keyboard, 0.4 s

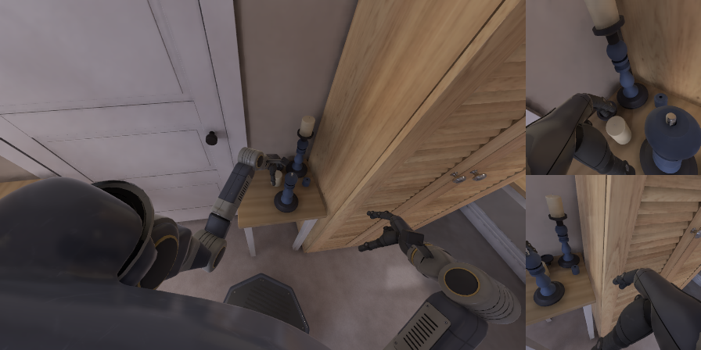R 309 512 175, -42 87 27, 54 0 84, 96, tips 15 -12 123, 23 106 124, 6 106 125, -10 40 66, -22 39 60. L 61 622 469, 26 96 -8, -29 -1 -96, 90, tips 15 6 125, 24 -100 126, 7 -100 125, -10 -40 66, -21 -39 59. Base. Camera 1496, 0 80 60, 100 0 0

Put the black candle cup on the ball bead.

L> d4 f26 w71 i3 e13 j7 x1
